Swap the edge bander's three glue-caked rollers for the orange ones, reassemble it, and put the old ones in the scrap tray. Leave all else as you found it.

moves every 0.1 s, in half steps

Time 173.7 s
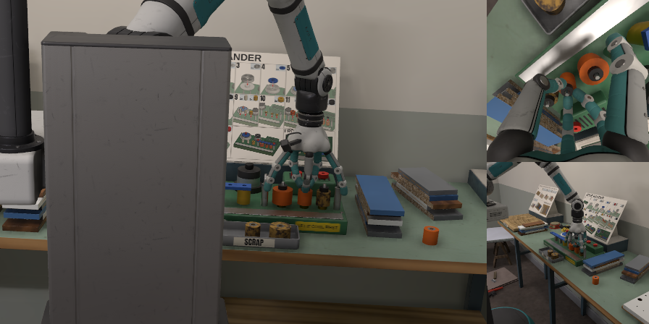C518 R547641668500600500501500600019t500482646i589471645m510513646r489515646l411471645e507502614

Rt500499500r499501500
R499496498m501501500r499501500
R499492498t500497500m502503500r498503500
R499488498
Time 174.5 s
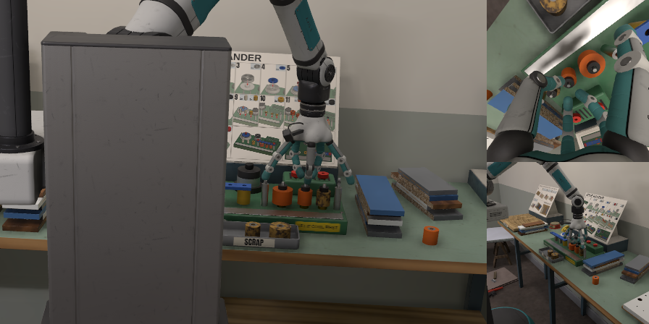C518 R548635668500600500501500600028t500478646i600468639m513517646r487518646l400468639e506499612

R537480498i510497493l489496492
R547496498i508497494l491497493
R542516499i507498494l493498494
R529528500
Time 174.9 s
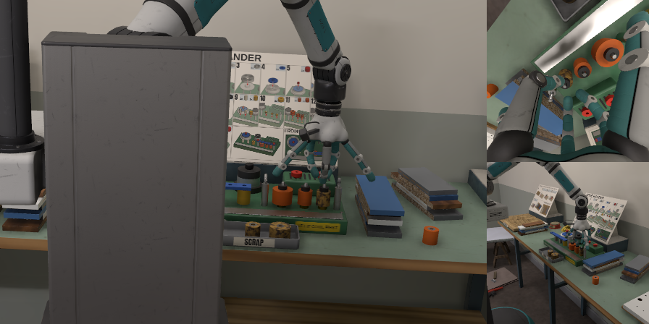C518 R557636668500600500501500600028t500478646i610464631m513518647r487518647l389464631e510502611

R513532498
R502526496l499499499
R498516497
R496508498
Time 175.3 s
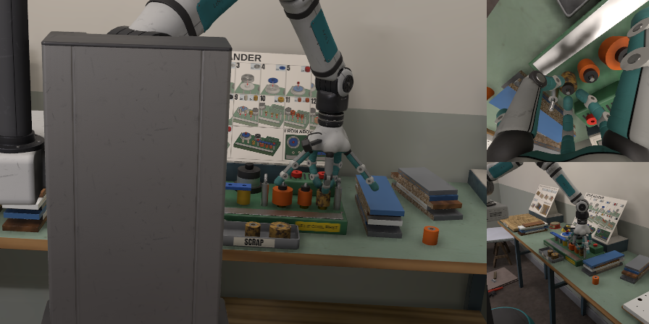C518 R558641668500600500501500600028t500478646i612464630m513518647r487518647l387463629e512506613

hold
R499498498
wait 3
Rt500503500m498497500r502497500
Rt500504500m497496500r503495500
Rt500504500m497496500
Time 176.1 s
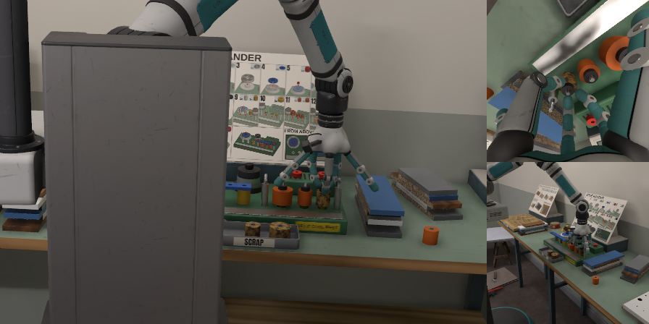C518 R558641669500600500501500600024t500480646i612464630m512516647r488516647l387463629e512506613

Rt500501500m499499499r501498499
R499496498t500505498i498500502m497496498r503496498l502501502
R498494497t500508496i495501504m496494496r505494496l506502505
R498488497t500510495i494502505m495493496r505493496
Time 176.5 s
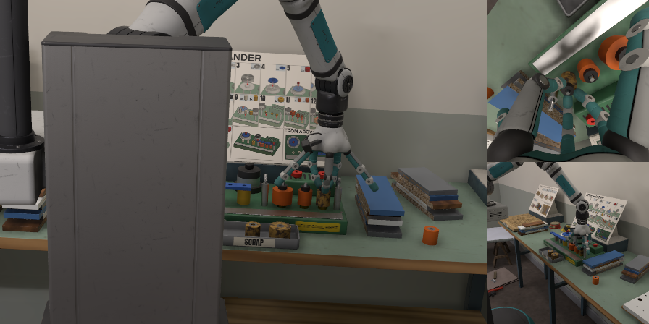C518 R558641668500600500501500600018t500482646i611464631m510514646r490513646l389464631e512506613

R499484498t500508496i494502505m495493496l506502505
R499486498i494502505l506502505
R499490498i494502505r505494496l506502505
Ri494502504l506502504
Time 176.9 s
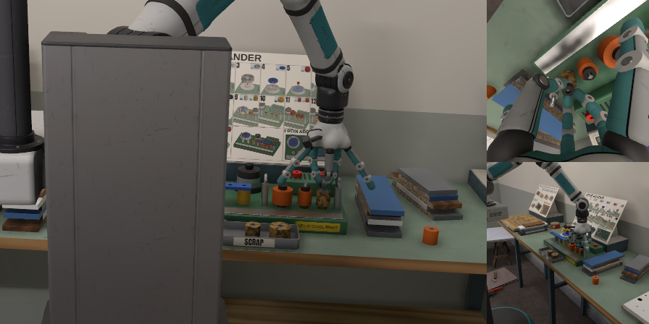C518 R558639668500600500501500600017t500483646i604466637m510514646r490513646l396466637e511505612

R499496498i494502504l506502504
Ri494502504l506502504
Ri493502504l507502504
R499496498i493502504l506502504
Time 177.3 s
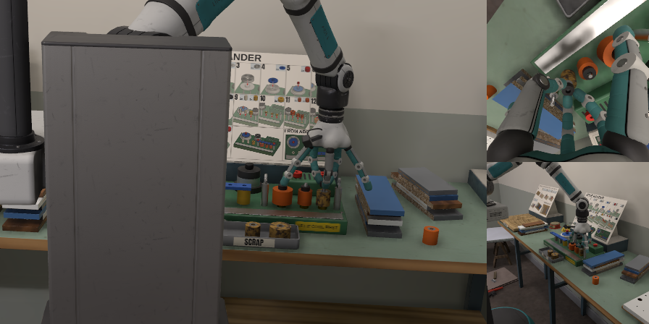C518 R558638668500600500501500600017t500483646i597469641m510514646r490513646l403468642e511505612

R499486498
R498472497i496501502l503501502
R501456487500498500500i497501501l501501500
R507452474500496500500
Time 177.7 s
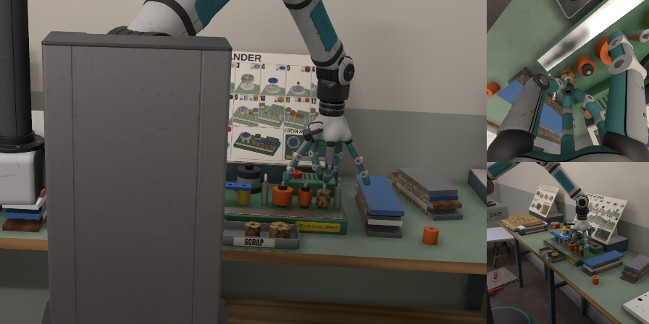C518 R558634668500600500501500600017t500483646i591470644m510514646r490513646l408470644e510501610

R514476452500496500500
R523510433500496500500i499500500m495494496r506495496l502501501
R529544416500494500500
R532566407500494500500
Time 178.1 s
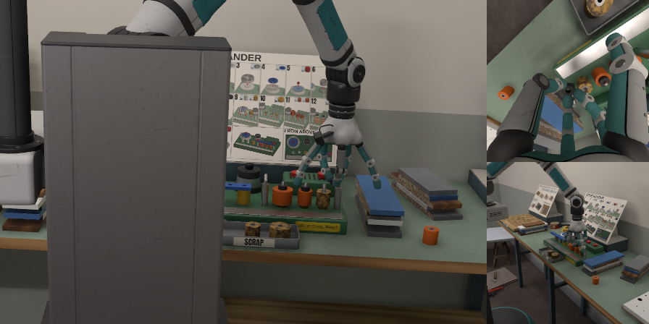C518 R564634654500600500496500600017t500483646i589471645m510514646r491513646l409471645e513498604

R533580404500494500500
R532582410500492500500
R522580431500494500500
R512574456499496498500
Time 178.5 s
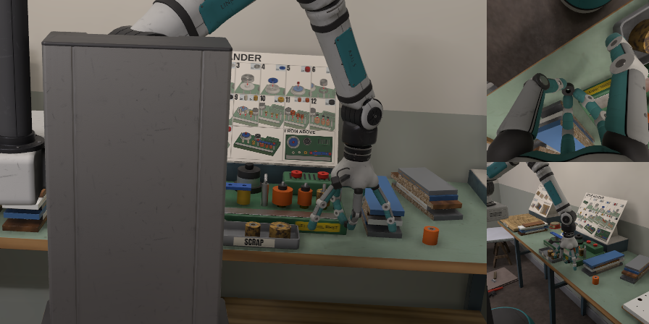C518 R571653636499600500491499600017t500483646i589471645m510514646r491513646l410471645e524506601

R505552478
R500528493
R497512499
R497506499
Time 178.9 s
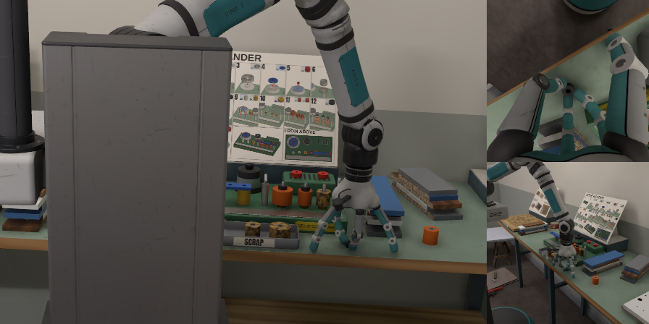C518 R571661633500600500490500600017t500483646i589471645m510514646r491513646l410471645e527512601

hold
hold
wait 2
R499500498500498500500t500504498m497497498r502497498
Rt500501500m500499500r500499500
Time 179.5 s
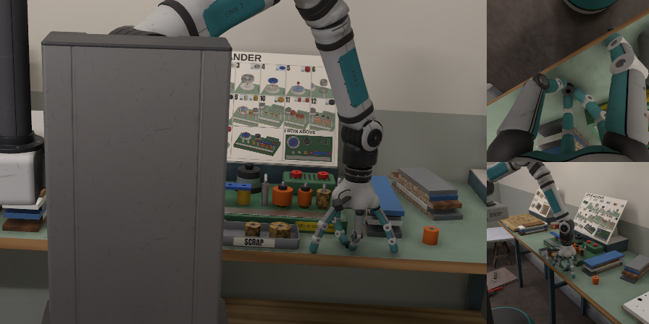C518 R571661633500600500490500599017t500483646i589471645m510514646r491513646l410471645e528512602

Rt500499500m500501500r500501500
Rt500499500m501501500r500501500
R497500499t500499500r500501500
R497498499t500498500i502500499m501502500r499502500l498499499
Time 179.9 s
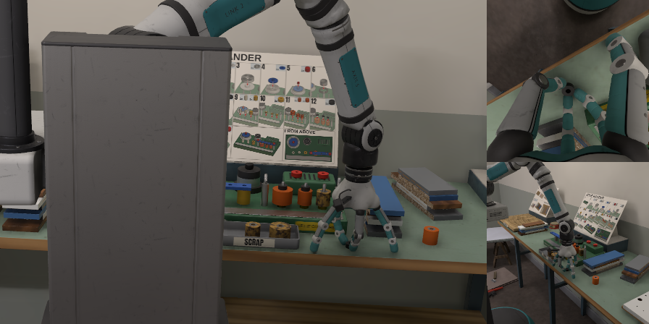C518 R572661633500600500490500599020t500482646i589471645m511515646r490514646l410471645e528512602

R496494498t500494500i503499499m503505500r496506500l497499499
R496490498t500489500i511497494m506509500r493510500l488496493
R499480498t500488500i513496492m507510500r492511500l487496492
R498468501t500492501i516495490m505507501r494507501l488496492
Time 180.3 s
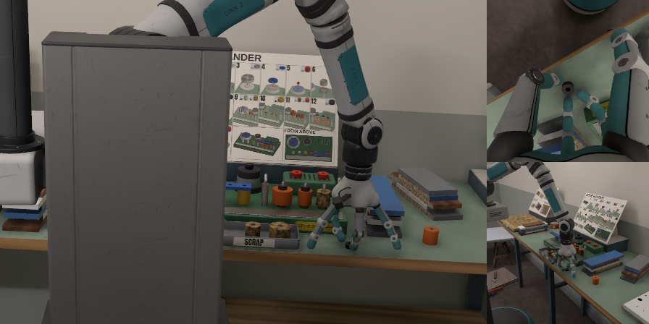C518 R571660633500600500490500599034t500474646i595469642m515520646r486520646l404469642e527511601

R494446513i513496491r497504501l489496491
R488428529i510497492l490497492
R479418552i506498495
R469418570l496498496
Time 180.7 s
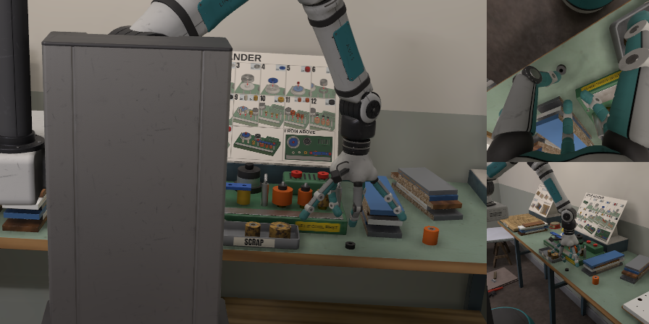C518 R569645640500600500490500599047t500468647i611464631m518525647r482525647l389464631e520502601

R467420581
R468428583l499500499
R471444576l496499496
R474464567l496499496
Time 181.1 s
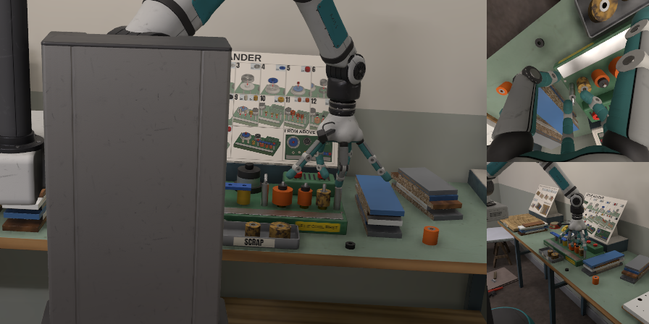C518 R562630658500600500490501599047t500468647i613463629m518525647r482525647l390464632e511497605

R478496555
R483528540l497499497
R489554524
R495566510
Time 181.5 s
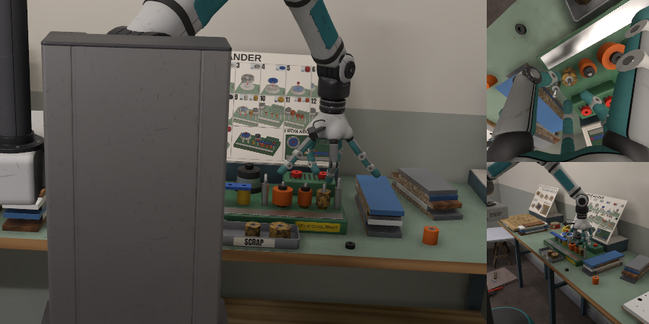C518 R559633667500600499490501599047t500468647i613463629m518525647r482525647l390464632e511503611

R497554502
R497534499
R499516498
R499506498
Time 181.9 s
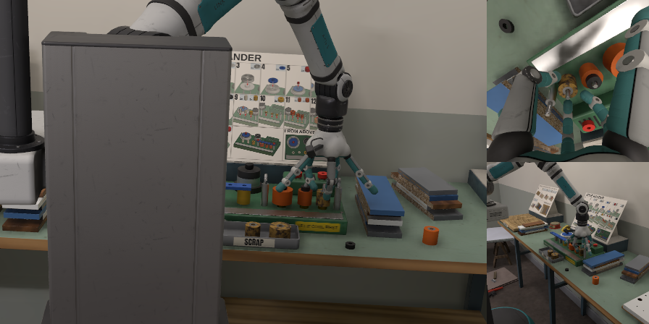C518 R558644669500600500490500599047t500468647i613463629m518525647r482525647l389464631e513508614

R499502498
hold
hold
hold
Rt500504500m498497500r502497500l498499498
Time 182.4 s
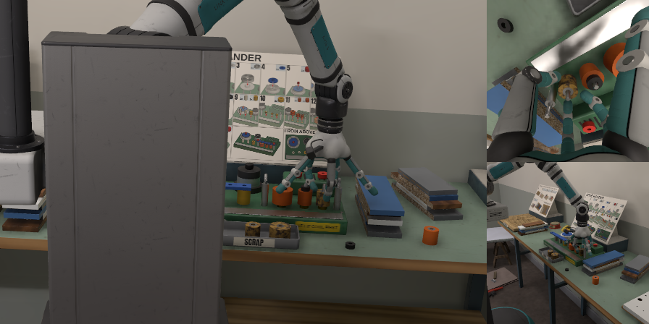C518 R558645669500600500490500599047t500468647i613463629m518525647r482525647l389464631e513509614

R498496497502500499500t500508500m496494500r504494500
Rt500508500m494492500r506492500
Rt500506500m497496500r503496500
R498496497500502500500t500505500m497496500r503496500
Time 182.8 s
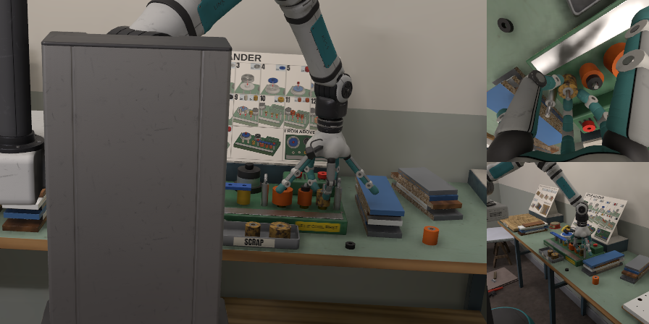C518 R558644668500600500490500599032t500476647i613463629m514519647r486519647l387463629e513508614

R499492498t500505498m498497498r502497498l501500500
R499482498t500510494i497501503m495492495r505493495l503501503
R499466498t500515491i494502506m492489492r508490493l506502505
R498448497t500514492i493502506m492489493l506502505
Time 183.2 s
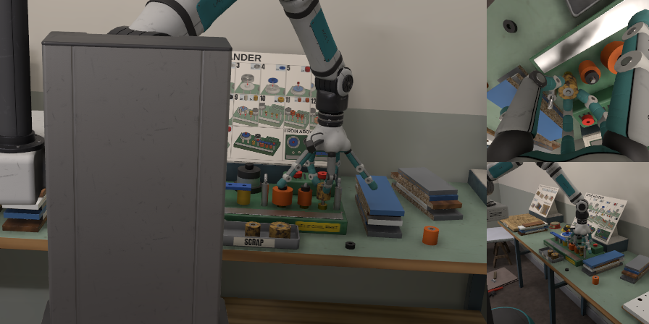C518 R558639669500600500490500600028t500478646i609465633m513519646r487518646l392465634e512506613

R498436497t500514493i493502506r507490495l507502505
R499442498i494502505m492489494l506502505
R499458498i494502505l506502504
R499478498r507490494l506502504
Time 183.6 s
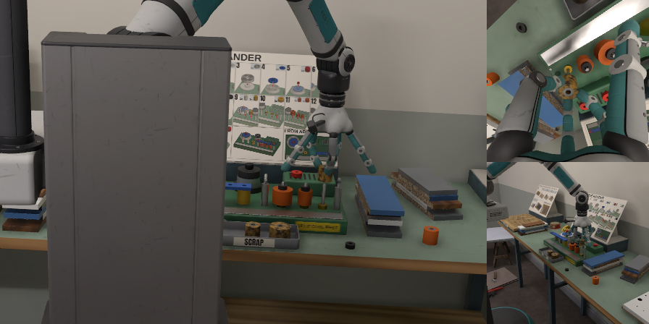C518 R558629668500600500490500600028t500478646i603467638m513519646r487518646l398467639e509499609

hold
Rl504502503
Rl504502503
R495496496
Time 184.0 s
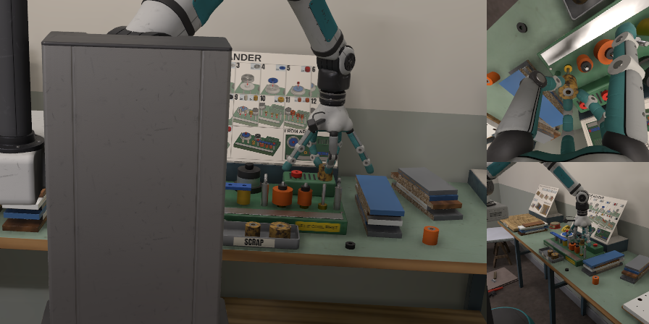C518 R558628668500600500490500600028t500478646i600467640m513519646r487518646l404469643e509499609

R487490492l501500500
R476484485
R450490471500502500500
R424502457500504500500l502500501
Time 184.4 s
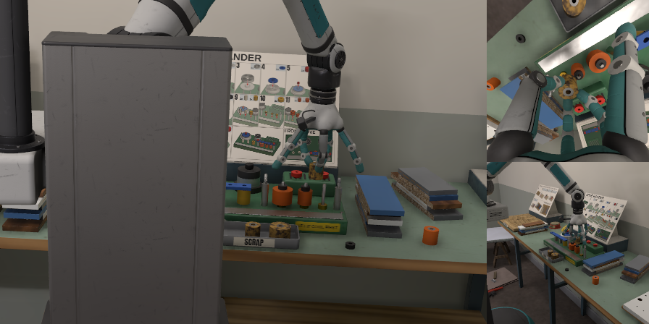C518 R550627664500600500491500600028t500478646i600467640m513519646r487518646l405469643e505494607

R410514447500506500500
R402522442
R400528441498504501500
R400528441498506501500
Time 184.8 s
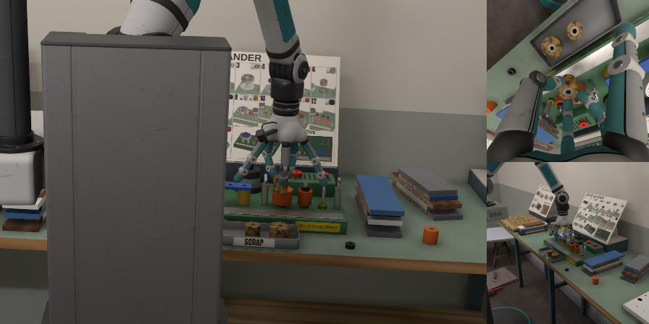C518 R529633651500600500495500600028t500478646i600467640m513519646r487518646l408470644e497487604

R401526440501506502500
R402528442501504502500
R410532447500504500500
R424532454500504500500r508491495
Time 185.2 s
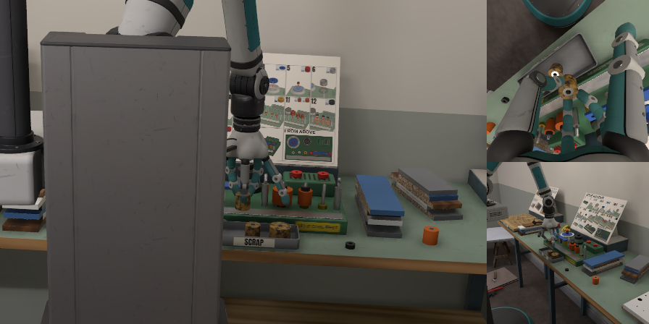C518 R510639641501600500499500600028t500478646i600467640m513519646r487518646l408470644e490483603

R449532469
R472528483499502503500
R490518492
R498508497
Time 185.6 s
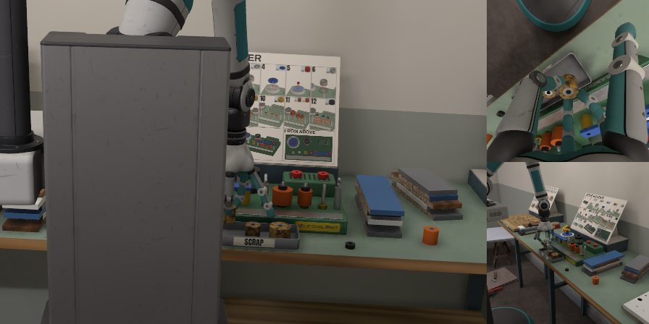C518 R503645636500600500501500600028t500478646i600467640m513519646r488518646l408470644e489486607

R501502497
hold
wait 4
R502498499
hold
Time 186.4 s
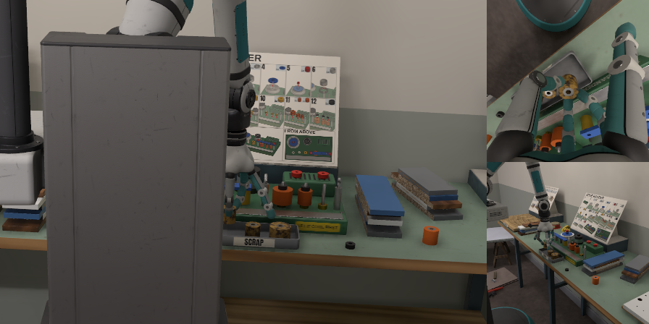C518 R503645636500600500501500600028t500478646i600467640m513519646r488518646l408470644e489486607

R502500499
hold
hold
R501516497
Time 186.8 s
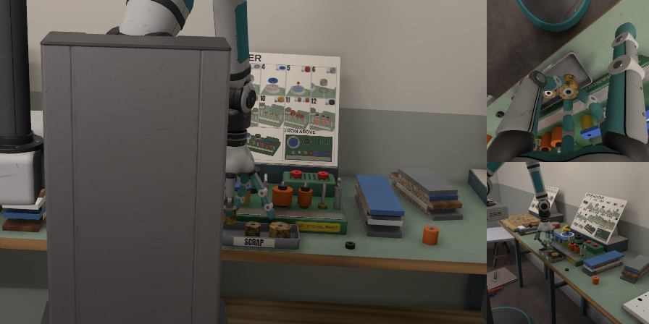C518 R503646636500600500501500600028t500478646i600467640m513519646r488518646l408470644e489486608

R501534497
R502540499
R500536500
R499522498
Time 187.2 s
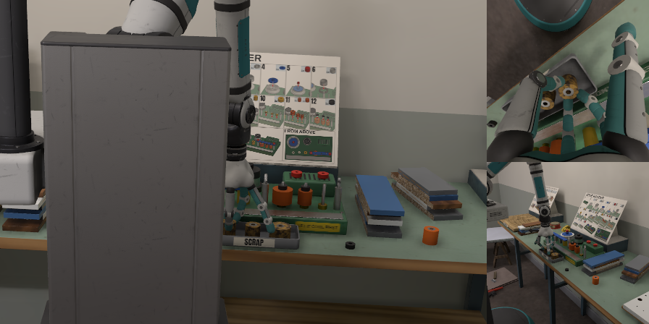C518 R503654636500600500500500600028t500478646i600467640m513519646r488518646l408470644e492492614

R501508497
R501500497502500499500
hold
hold
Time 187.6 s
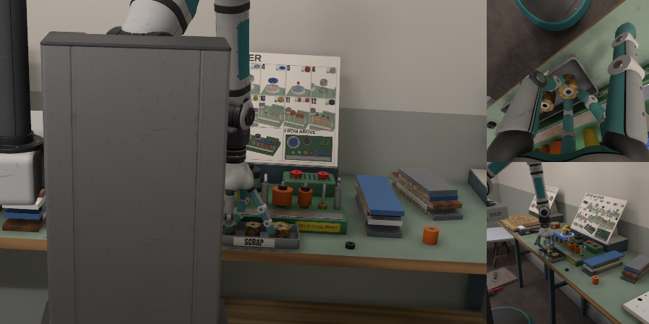C518 R503655636500600500501500600028t500478646i600467640m514518646r488518646l408470644e492493614

Rt500510495m494491495r506493495
Rt500504499m498497499r502497499
Rt500499500m500501500r500501500
Rm500501500
Rm500501500r499501500
